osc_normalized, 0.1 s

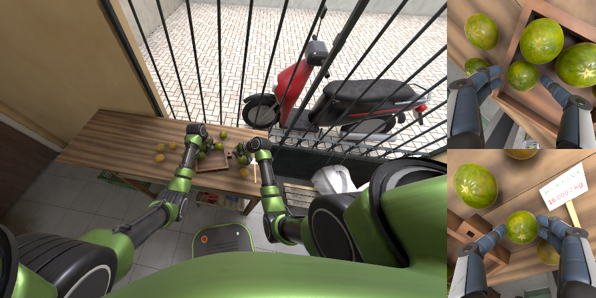R 518 -184 37, 2 3 -100, -65 -76 -4, 47, tips 0 -32 145, 12 32 147, -12 32 147. L 575 55 51, -10 29 -95, 32 -90 -31, 64, tips 0 41 145, 12 -40 147, -12 -40 147. Base. Camera 103 -11 845, 53 -8 -85, -15 -99 0

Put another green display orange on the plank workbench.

[0.000, 0.000, 0.000, 0.000, 0.000, 0.000, 0.49, 0.000, 0.000, 0.000, 0.000, 0.000, 0.000, 0.000, 0.000, 0.000, 0.000, 0.000, 0.000, 0.000, 0.000, 0.000, -0.03, 0.000, 0.000, 0.000, 0.000, 0.000, 0.000, 0.000, 0.000, 0.000, 0.000, 0.000, 0.000]
